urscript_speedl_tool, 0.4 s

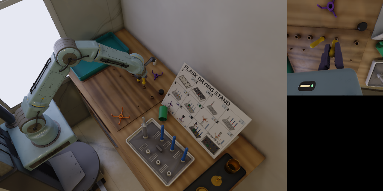R -44 1020 782, 23 93 30, 78 1 -62, 11. Base. Camera 1145, -4 84 54, 100 5 0

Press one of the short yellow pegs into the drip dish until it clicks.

speedl(in_tool([0.008, 0.001, -0.020, 0.00, 0.00, 0.00]), a=5)
rq_move(255)
set_base([0.000, 0.000, 0.000])
